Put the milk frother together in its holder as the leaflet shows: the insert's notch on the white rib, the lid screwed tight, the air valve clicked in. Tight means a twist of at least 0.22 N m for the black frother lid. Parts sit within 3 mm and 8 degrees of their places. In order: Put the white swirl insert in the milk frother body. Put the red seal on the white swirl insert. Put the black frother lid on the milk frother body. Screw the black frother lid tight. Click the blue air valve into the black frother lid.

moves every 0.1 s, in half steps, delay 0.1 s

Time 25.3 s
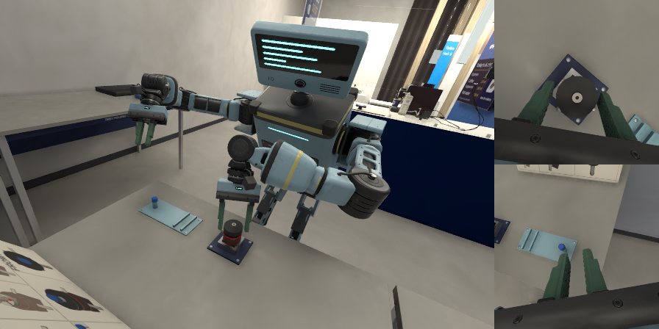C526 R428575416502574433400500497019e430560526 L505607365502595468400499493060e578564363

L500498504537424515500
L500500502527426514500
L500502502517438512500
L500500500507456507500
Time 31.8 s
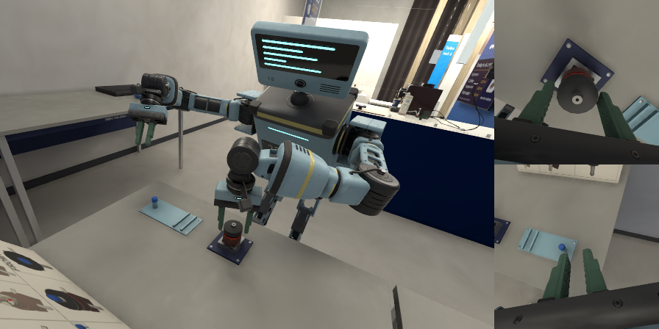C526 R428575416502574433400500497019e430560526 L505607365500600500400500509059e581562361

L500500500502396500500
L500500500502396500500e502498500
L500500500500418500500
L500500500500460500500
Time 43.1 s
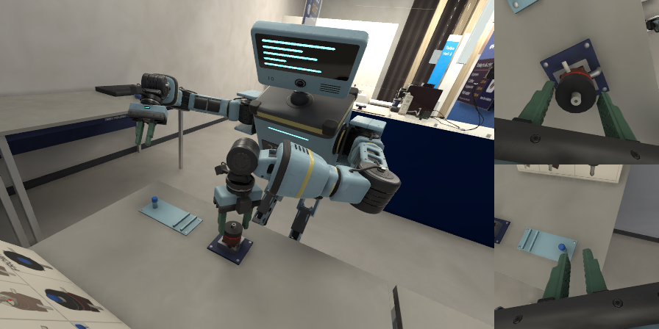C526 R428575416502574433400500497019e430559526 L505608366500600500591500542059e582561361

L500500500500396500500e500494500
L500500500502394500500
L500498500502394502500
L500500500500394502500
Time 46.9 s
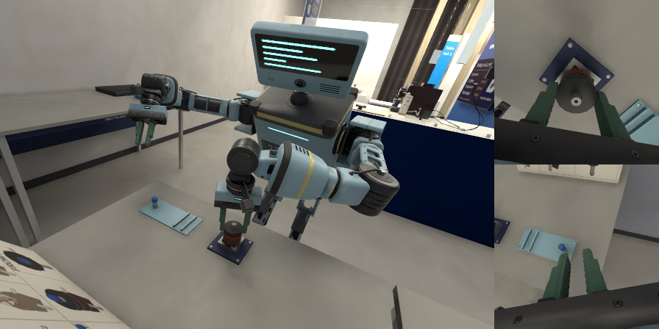C526 R428575416502574433400500497019e430560526 L505608365500600500400500503050e581562361

L500500500498608500500
L502500500498608498500
L502502500498610498500
L502502500500608498500
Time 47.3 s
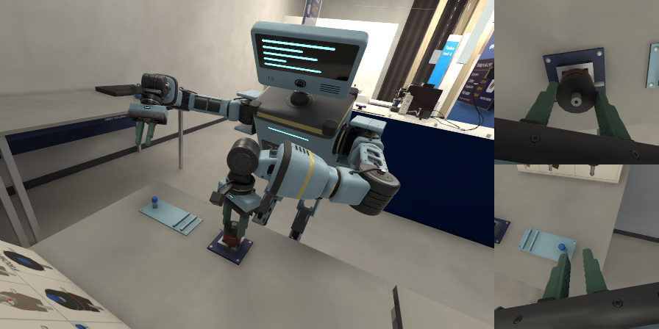C526 R428575416502574433400500497019e430560526 L505608366500600500441500581050e581562361

L502500498500606498500
L502500498498608500500
L500500500498608500500
L500502498498608498500e500490500
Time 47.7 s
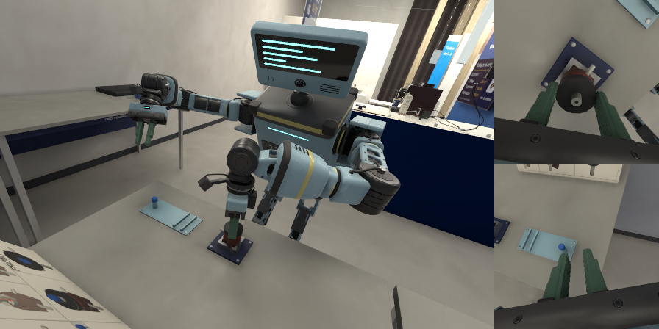C526 R428575416502574433400500497019e430560526 L505608366500600500518500598050e582561361

L500502498498608498500
L500500498498608500500
L502500498498608500500
L500500500498608500500
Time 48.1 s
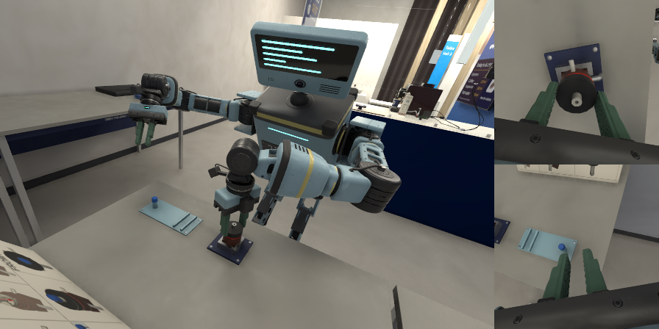C526 R428575416502574433400500497019e430560526 L505608366500600500584500555050e582560361

L500500500498608498500
L500500500498608498500
L500500500500608498500
L500500498500608500500
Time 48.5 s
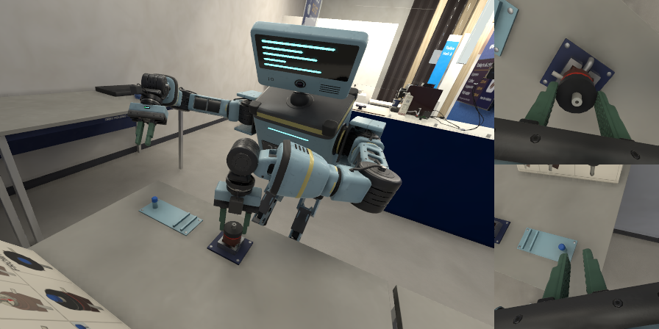C526 R428575416502574433400500497019e430560526 L505608366500600500598500478050e582560361

L500500500498602500500
L500500500498564500500
L500500500500524500500
L500500500500508500500
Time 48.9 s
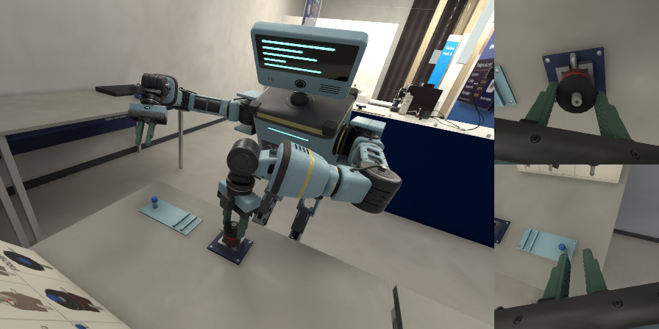C526 R428575416502574433400500497019e430560526 L505608366500600500564500423050e582560361

hold
L500500500500504500510
L500500500500504500509
hold
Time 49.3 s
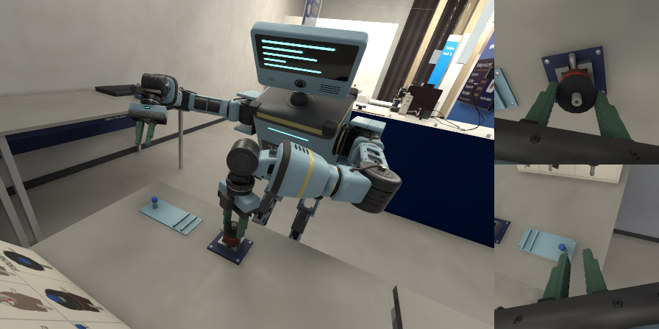C526 R428575416502574433400500497019e430560526 L505608366500600500563500422050e582560361

hold
L500496500
L500478500
L500458502500498500500
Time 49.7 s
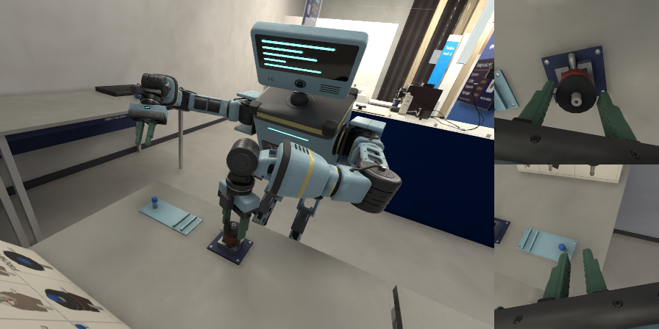C526 R428575416502574433400500497019e430560526 L505608366500600500561500421059e582560361

L489456507500494498500
L479466514504486496500
L462480525511462493500
L451490532515440487500
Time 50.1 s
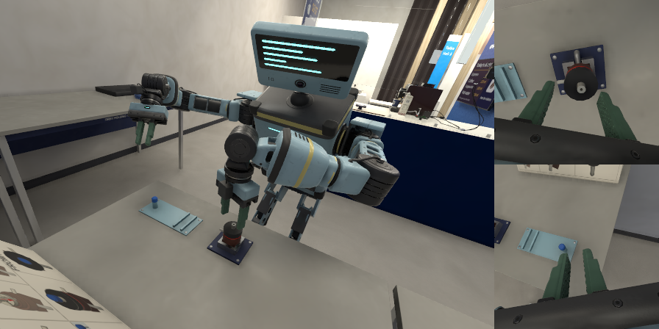C526 R428575416502574433400500497019e430560526 L503600367501600501565500424059e578556363

L444498539521426486500
L440500543525418488500
L436502542529416493500
L434502542528416499500
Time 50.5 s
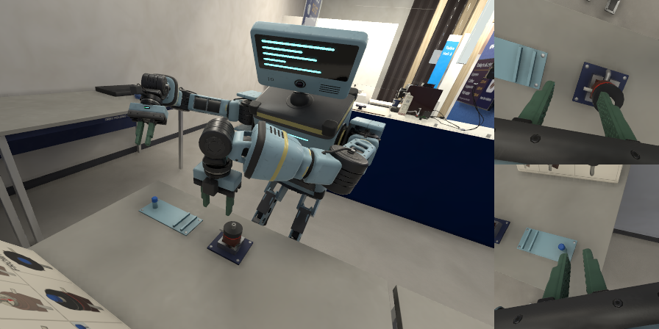C526 R428575416502574433400500497019e430560526 L493598374506599516592500460059e564555372

L432504540528416503500
L430504538528416507500
L428504536527416511500
L429506534527416514500
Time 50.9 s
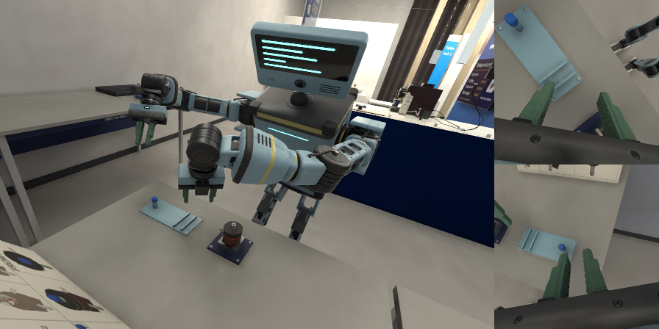C526 R428575416502574433400500497019e430560526 L476599384488592537595500530059e558559376

L429506532524416520500
L429506526520416524500
L434506522514422523500e519516486
L440506521510430523500e513508493
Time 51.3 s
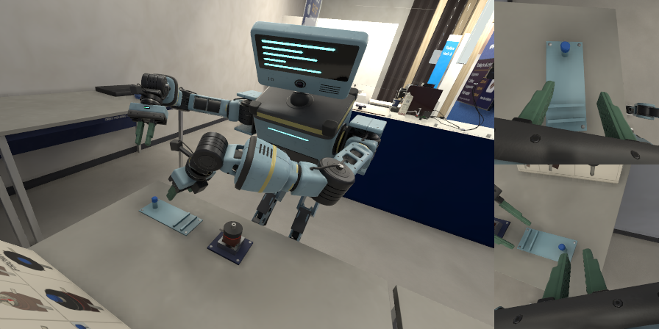C526 R428575416502574433400500497019e430560526 L461601391454582534559500581059e563567373

L446508519508434523500e498522504
L448512517504436522500e489530515
L450512516502442522500
L456516516500456518500
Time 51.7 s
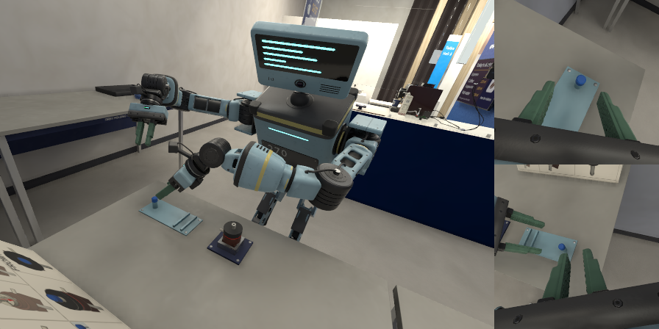C526 R428575416502574433400500497019e430560526 L449603395430571508511500599059e562570374

L467522513499472512500e474508526
L481516508497486506500e485500515
hold
hold
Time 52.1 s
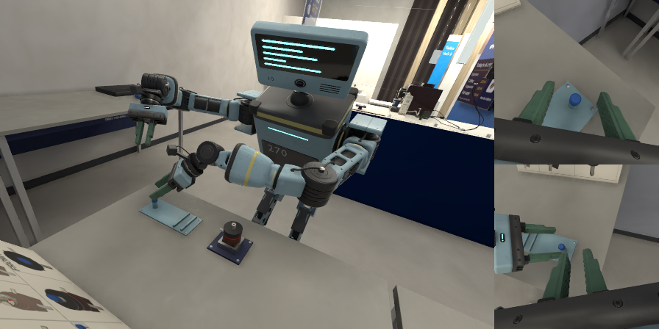C526 R427575416502574433400500497019e430560526 L441606398424564491488500599059e556572379

L500500500500500500500
L500504500500500500473
L494518501
L490534501
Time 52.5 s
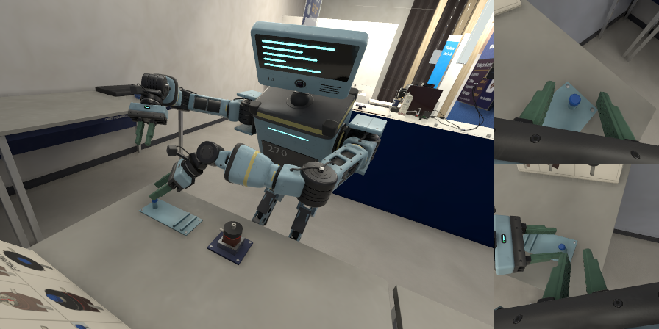C526 R428575416502574433400500497019e430560526 L441606398424564491488500599050e556573379

L492540501
L498532500
L500518500
hold
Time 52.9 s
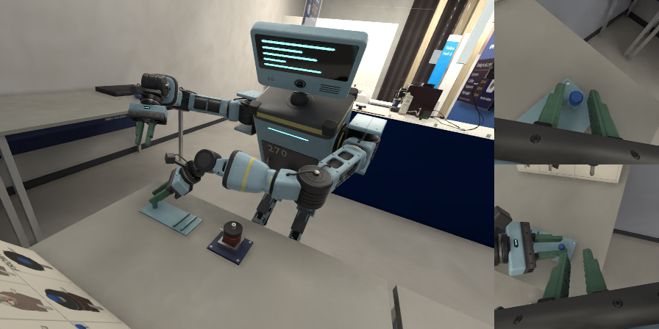C526 R428575416502574433400500497019e430560526 L440614398424564491488500599032e555577381

hold
hold
L500500500500500500478
hold
hold
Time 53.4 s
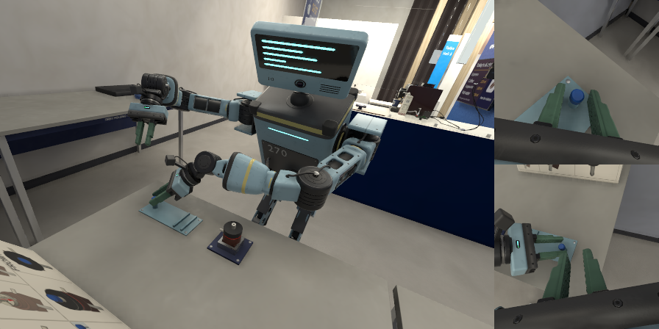C526 R428575416502574433400500497019e430560526 L440614398424564491488500599026e555577381

hold
L500488500
L500464500
L508448497
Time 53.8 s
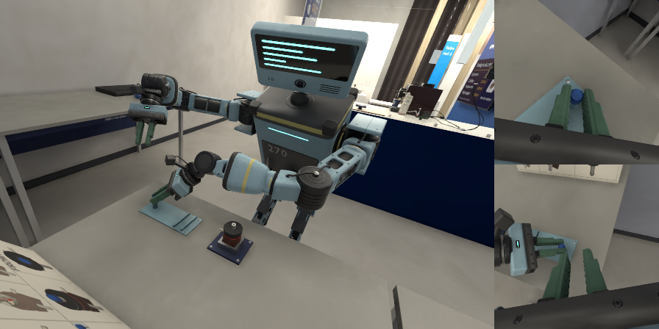C526 R428575416502574433400500497019e430560526 L440614398424564491488500599017e555577381

L521448492
L544452478500496500500
L574454461500494500500e563476444
L597460449500494500500e584478433
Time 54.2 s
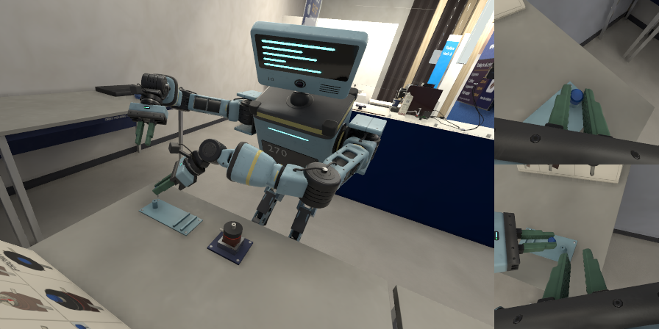C526 R427575416502574433400500497019e430560526 L444603396424564489486500599017e559572376

L610468444502494498500e596484436
L614474442502492498500e604490443
L614474442500492500500e607490452
L616480442500492500500e610492460
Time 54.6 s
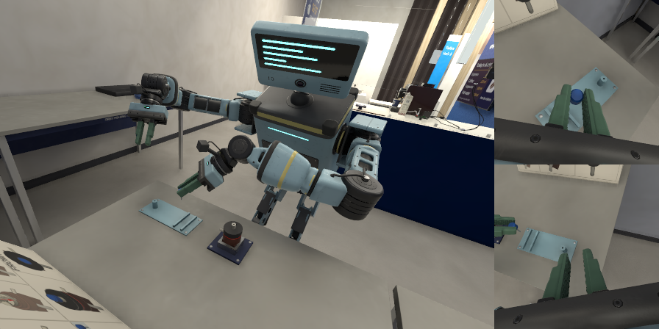C526 R428574416502574433400500497019e430559526 L467595384425564486481500598017e579568363

L616484440500492498500e615492468
L610490442500492498500e617494476
L601500449502494500500e608498488
L580510459502496500500
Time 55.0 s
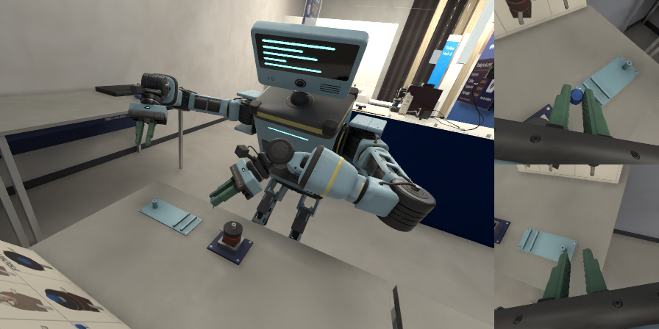C526 R428574416502574433400500497019e430559526 L488591373426564481476500597017e604566355

L549520474500498498500
L521522488
L506512497
hold
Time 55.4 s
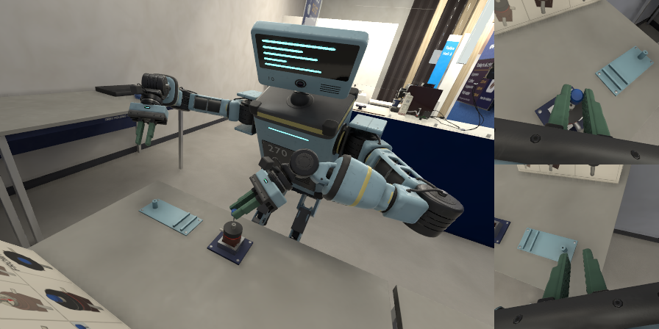C526 R428575416502574433400500497019e430560526 L503594365426565480474500596017e617568355

hold
L500502500498500502500
L500506500494500503500
L500512500
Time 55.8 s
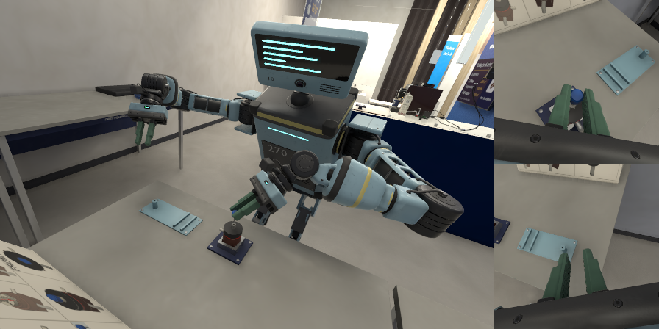C526 R428575416502574433400500497019e430560526 L503595365426564479474501596017e617568355

L500514500
hold
hold
hold
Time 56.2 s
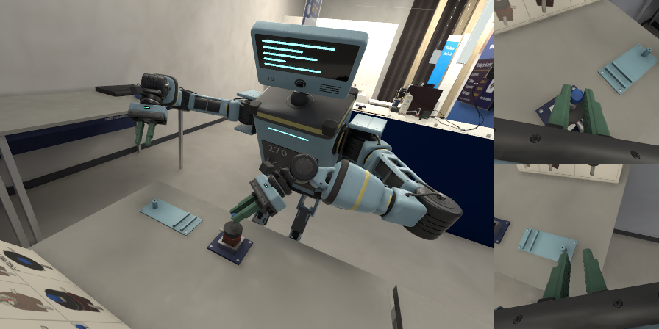C526 R428575416502574433400500497019e430560526 L503597365425563478474502596017e618570355

L500510500
L500518500
L500522498
L500526498
L500526498
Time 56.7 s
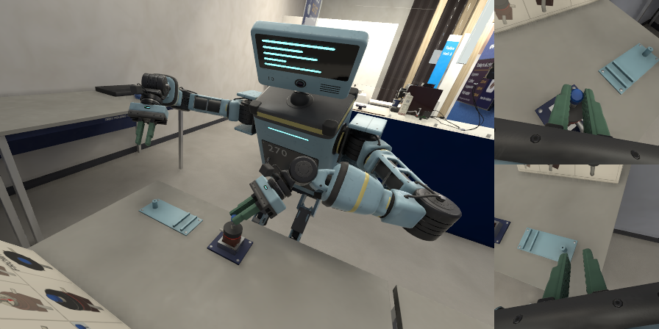C526 R428574416502574433400500497019e430560526 L503598365425562478474502596017e618572355

L500526498
L500528498
L500528498
hold
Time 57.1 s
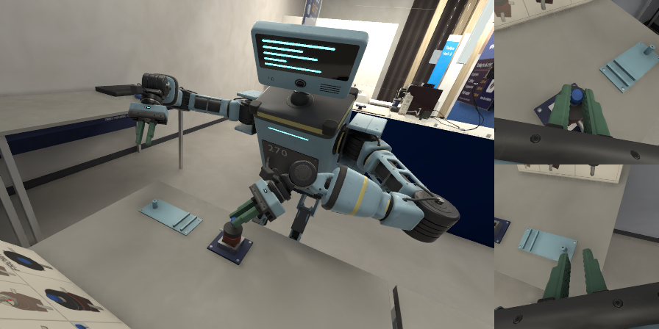C526 R428575416502574433400500497019e430560526 L503601365424562478474502596017e618574356

L500514498
L500508498
L500504498
hold
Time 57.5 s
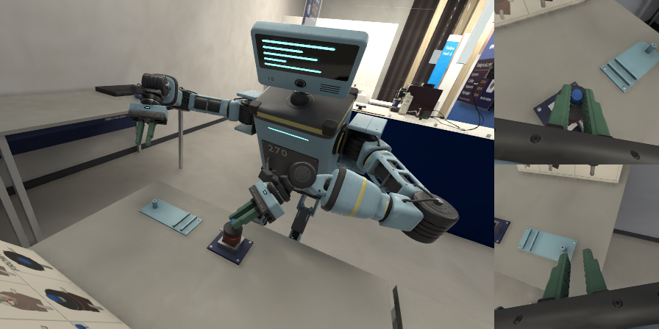C526 R428575416502574433400500497019e430560526 L503602365425562478474502596017e618574356

hold
hold
L500502500500500498533
Le500490498
hold
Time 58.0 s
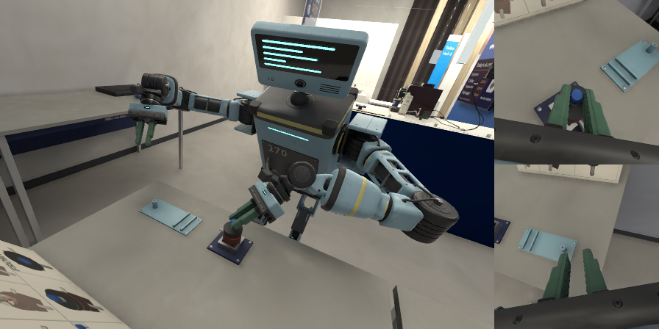C526 R428575416502574433400500497019e430560526 L503602365425563478474502596025e618574356

hold
hold
hold
L500490500
L502472500
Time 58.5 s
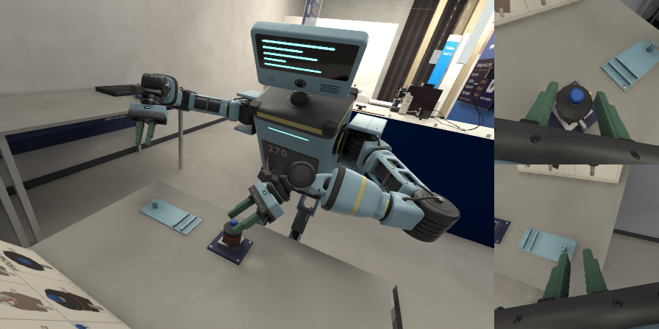C526 R428575416502574433400500497019e430560526 L503602365426563478474502596050e618572355

L508450503500500496500
L518430506505498492500
L531422511507498491500
L545424514505500490500e520448500
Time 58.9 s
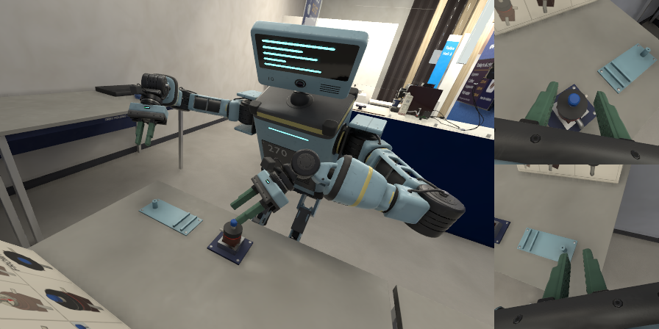C526 R428575416502574433400500497019e430560526 L504594365427565478474502596050e618567355

L547440516505502492500e526456502
L541458512505500494500e524468504
L527478509502500496500
hold
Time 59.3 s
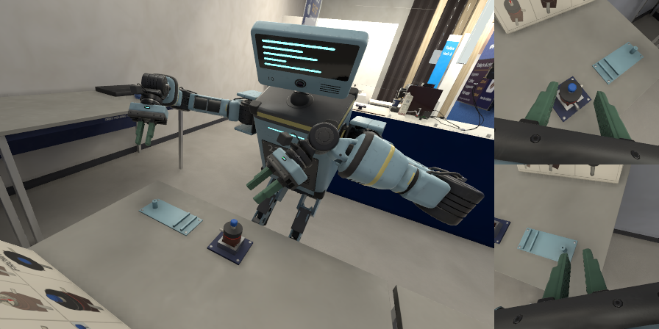C526 R428575416502574433400500497019e430559526 L513580368431570481473500596050e623558355

hold
hold
L500500500
hold
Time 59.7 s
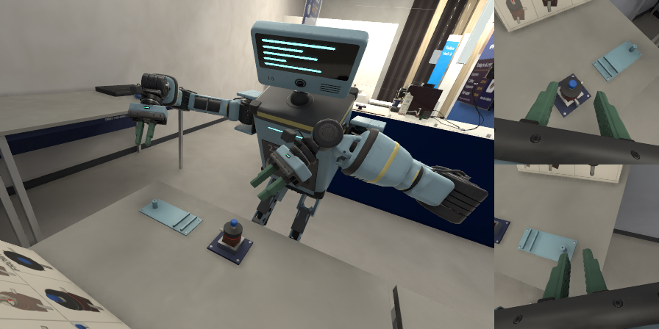C526 R428575416502574433400500497019e430559526 L516578369432571481473500596050e624557355

hold
hold
hold
hold
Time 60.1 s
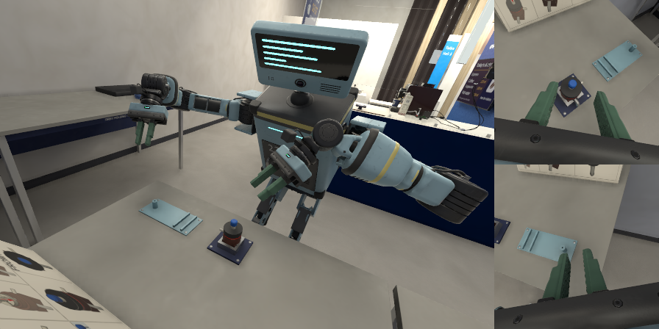C526 R428575416502574433400500497019e430559526 L516578369432571481473500596050e624557355

hold
hold
hold
hold
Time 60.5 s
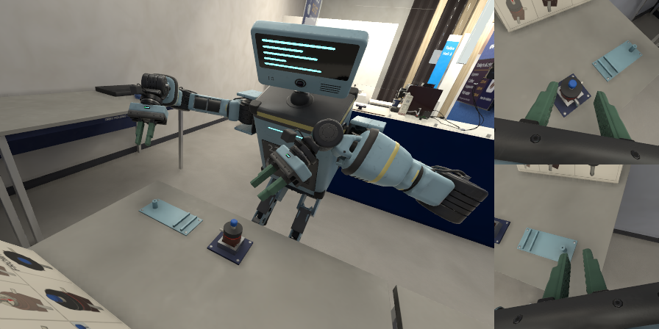C526 R428575416502574433400500497019e430559526 L516578369432571481473500596050e624557355

done
